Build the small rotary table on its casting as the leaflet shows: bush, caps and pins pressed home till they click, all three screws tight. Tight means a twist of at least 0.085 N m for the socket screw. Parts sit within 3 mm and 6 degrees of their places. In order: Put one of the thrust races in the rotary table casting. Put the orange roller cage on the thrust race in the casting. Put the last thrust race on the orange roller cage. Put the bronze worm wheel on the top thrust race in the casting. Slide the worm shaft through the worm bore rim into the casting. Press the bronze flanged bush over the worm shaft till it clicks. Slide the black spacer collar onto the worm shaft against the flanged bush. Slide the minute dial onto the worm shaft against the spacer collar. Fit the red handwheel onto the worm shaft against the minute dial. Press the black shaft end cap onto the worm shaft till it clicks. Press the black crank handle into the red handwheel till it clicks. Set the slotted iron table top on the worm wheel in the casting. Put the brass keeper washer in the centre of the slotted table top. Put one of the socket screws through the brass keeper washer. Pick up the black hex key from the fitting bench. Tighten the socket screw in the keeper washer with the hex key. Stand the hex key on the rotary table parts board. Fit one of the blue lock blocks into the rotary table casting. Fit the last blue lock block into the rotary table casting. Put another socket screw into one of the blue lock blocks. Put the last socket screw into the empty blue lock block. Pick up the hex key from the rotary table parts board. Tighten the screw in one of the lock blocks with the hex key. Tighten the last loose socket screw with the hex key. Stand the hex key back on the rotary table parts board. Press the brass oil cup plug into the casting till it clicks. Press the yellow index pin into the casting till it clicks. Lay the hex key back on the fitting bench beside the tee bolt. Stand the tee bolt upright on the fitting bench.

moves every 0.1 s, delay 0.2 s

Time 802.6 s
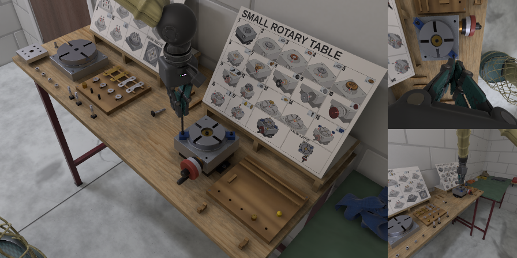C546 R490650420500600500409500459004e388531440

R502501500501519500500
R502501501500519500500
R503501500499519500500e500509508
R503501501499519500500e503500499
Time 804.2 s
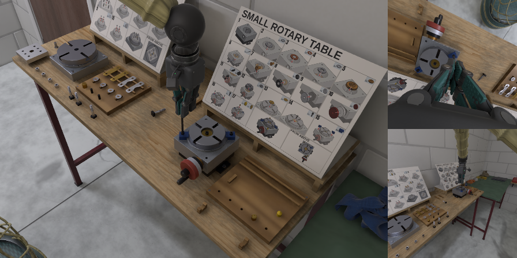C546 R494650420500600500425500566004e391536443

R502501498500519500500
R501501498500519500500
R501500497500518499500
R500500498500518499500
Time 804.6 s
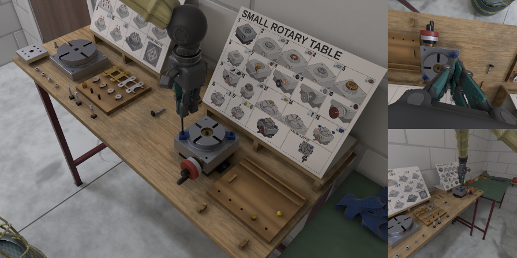C546 R495650419499600500446499584004e392535442

R501501498499518500500e499508507
R501501498499518500500
R501500497500519500500
R501500497500519500500
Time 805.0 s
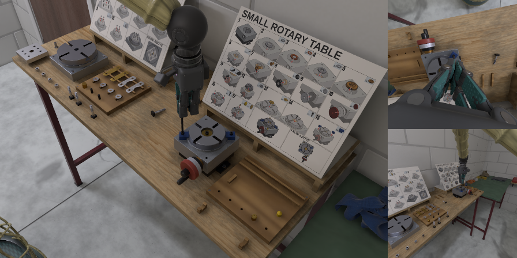C546 R495650418499600500471500596004e391539445

R500501498499518500500
R499500498499516499500
R500500499499513499500
R500500498500509500500e500503502
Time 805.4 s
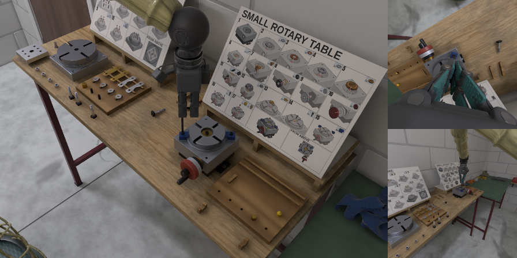C546 R496650417499600500499500600004e391543448

R500500499500506500500
hold
hold
hold
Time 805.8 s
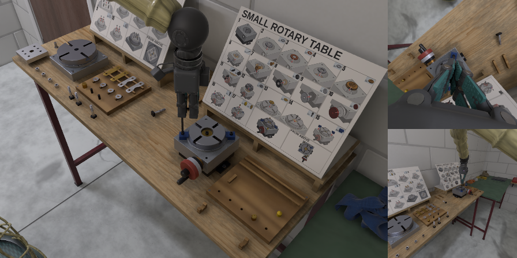C546 R496650416499600501512500599004e391544449

R500500500500499500500
R500498500500497500500
R500497501500496499500
R500496501500496499500
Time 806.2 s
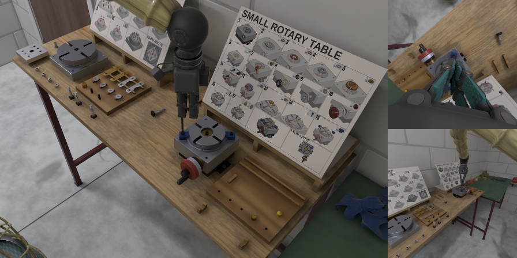C546 R496650417499600500511500599004e390544449

R500496501500496500500
R500498501500497500500
R500499500500498500500
hold
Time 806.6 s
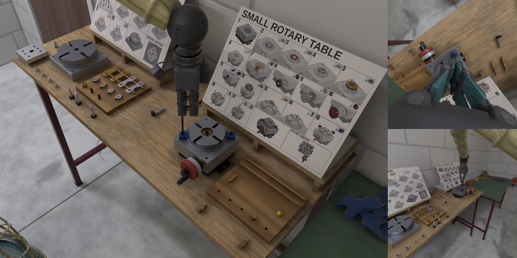C546 R496649417500600500505500600004e390543449

R499499500
hold
hold
R500500501500496500500
R500500501500491500500e501494496
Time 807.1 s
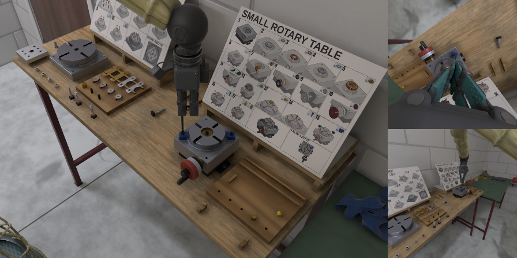C546 R496648417500600500504500600004e390543449

R499499502500484500500
R499499503500477500500
R499500504500471500500e501488490
R498500505500467500500
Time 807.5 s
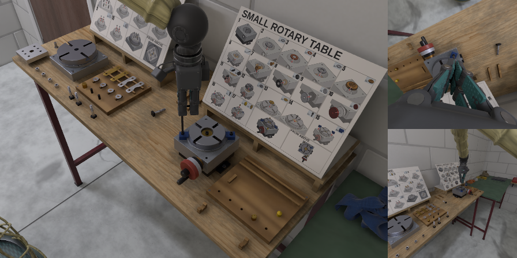C546 R496648417500600500485500599004e390541447

R498499504500466500500
R497499504500466500500e502483487
R496499504500466500500
R496499502501466500500
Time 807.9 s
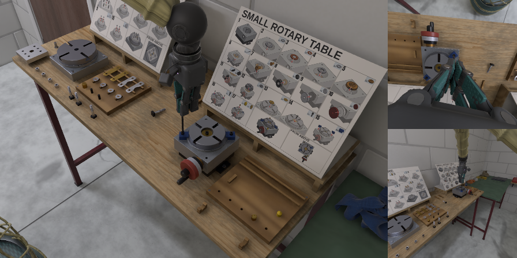C546 R495649419499600500440500580004e391536443

R496499502501465500500e503483483
R495499503500465500500
R495499502500465500500e503483482
R495499501500466500500
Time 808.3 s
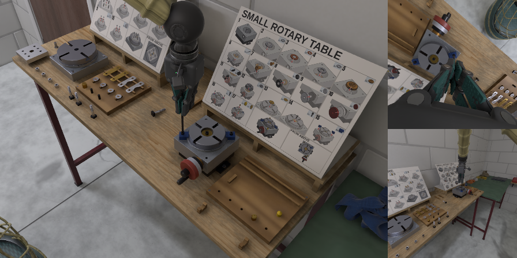C546 R493648421500600500408500539004e392528436

R495500499500466500500e506482478
R495500499500466500500
R495499498501465500500
R495499498501465500500
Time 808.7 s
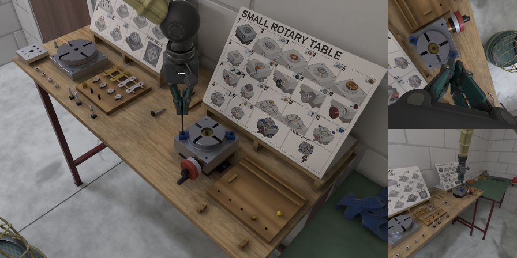C546 R491649421500600500401500487004e394521428

R495499499500466500500e502491487
R495500498500465500500e501494491
R496500497500465500500e500496495
R497499496500466500500e499498498
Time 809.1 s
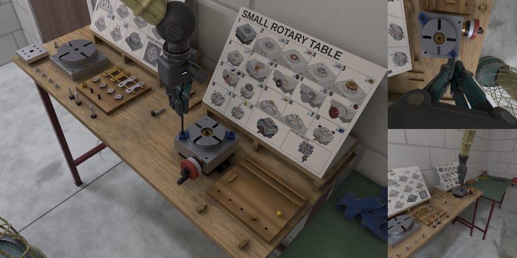C546 R489649420500600500421500439004e396515420

R498499495500466500500e499498499
R498499496500465500500e499499499
R498500496500465500500e499500500
R498500496500465500500e499499499
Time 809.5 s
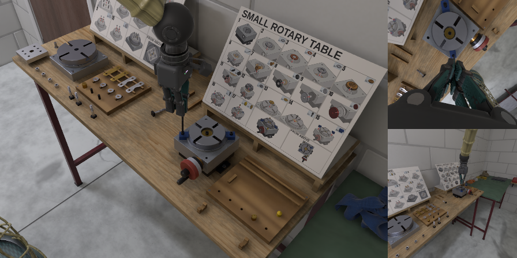C546 R488648418500600500462500407004e396514418

R499500496500465500500e500499499
R500500496500466500500e500500500
R501500496500466500500e501499498
R501499495500465500500e502500499
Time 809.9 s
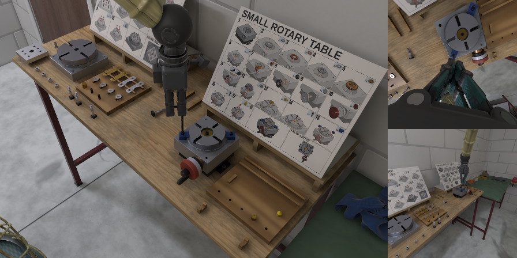C546 R488649416500600500515500401004e396514418

R501499495500465500500e502500500
R502500496500465500500e503500498
R503500497500465500500e503502499
R504500497500465500500e502502501
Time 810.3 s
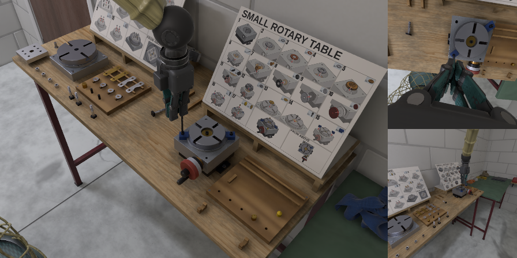C546 R489648414500600500563500422004e396513417

R504500498500466500500e503501500
R504500499500466500500e503502500
R504499499500466500500e502502501
R504499500500465500500e503501500
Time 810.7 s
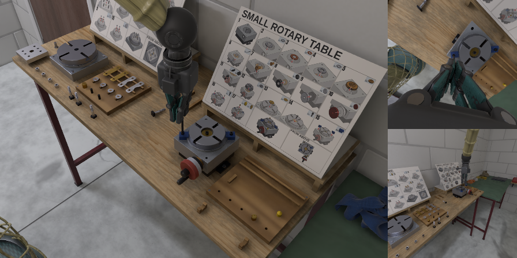C546 R490649413500600500594500465004e398514417

R505499500500465500500e503502501
R505500501500466500500e502503502
R504500501501470500500e502502501
R502499501500474500500e501502502
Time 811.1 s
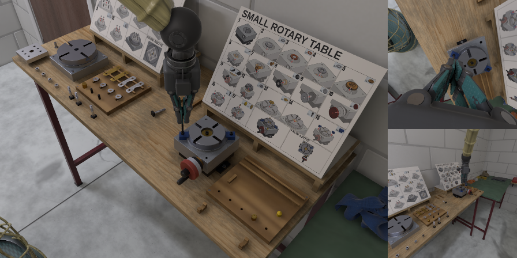C546 R493648413500600500599500516004e399515417

R501499500500482500500e500502503
R501500501500489500500e499503504
R501500501500494500500
hold
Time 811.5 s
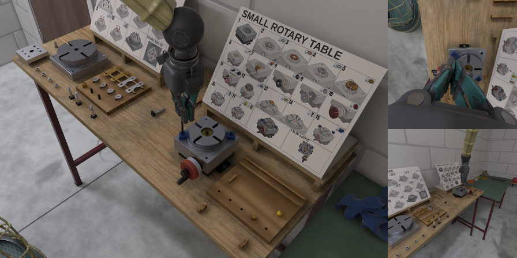C546 R494648413500600500587500549004e400516418

hold
hold
hold
hold
hold
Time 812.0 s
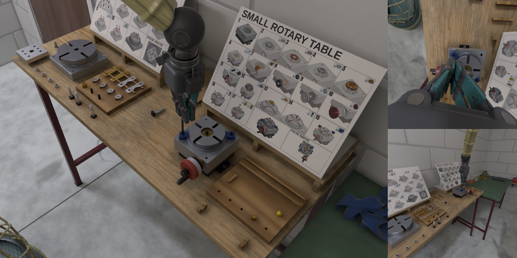C546 R494648414500600500586500552004e400516418

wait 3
R499500500
hold
R499501500
hold
R500501500
R500501500
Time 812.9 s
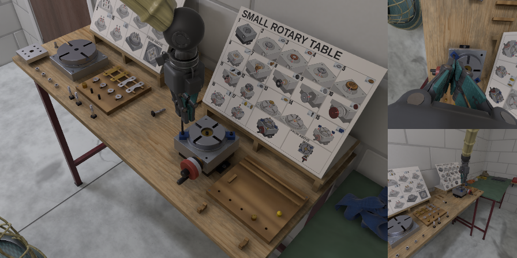C546 R494649414500600500586500552004e400516418

R500502500
hold
R500502499
hold
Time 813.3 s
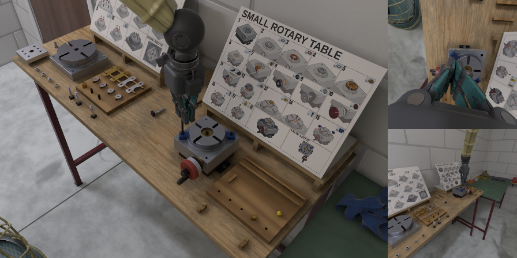C546 R494650414499600500586500552004e400517418

R500502499
hold
hold
hold
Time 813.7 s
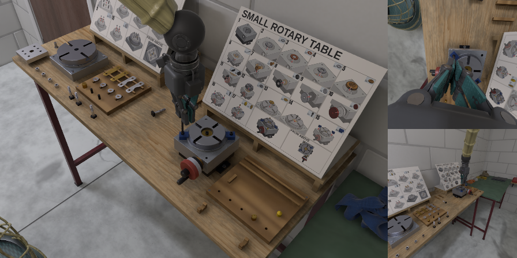C546 R494650413499600501586500552004e401517418

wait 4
R499502499499502499500
R498502500499505499500
R499502500499508500500
R498502499499512500500
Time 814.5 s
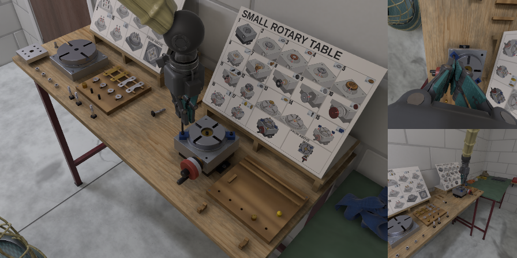C546 R494650413500600501587500550004e401516418

R498502499499516500500
R497502499499518500500
R497502500499519500500
R497502500499519500500
